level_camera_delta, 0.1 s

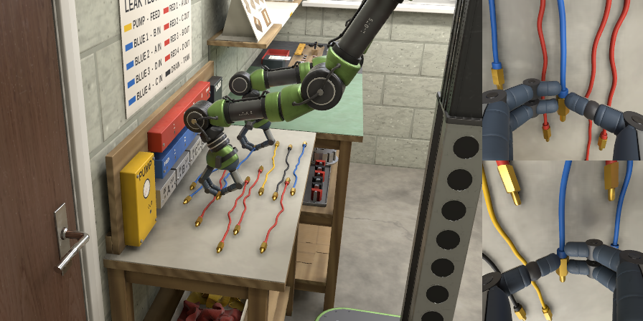R 60 718 1744, -8 100 2, -95 -8 30, 5, tips 0 -11 125, 12 11 130, -12 11 130. L -44 715 1401, -6 100 2, 95 6 -29, 4, tips 0 11 126, 12 -10 131, -12 -11 130. Base. Camera 1614, 1 40 92, 100 -2 0

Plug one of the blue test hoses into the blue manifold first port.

R506492496502493509495t500508496i500492495m500492495 L509493500503505509496t500491495i500509495m500509495 B500500500
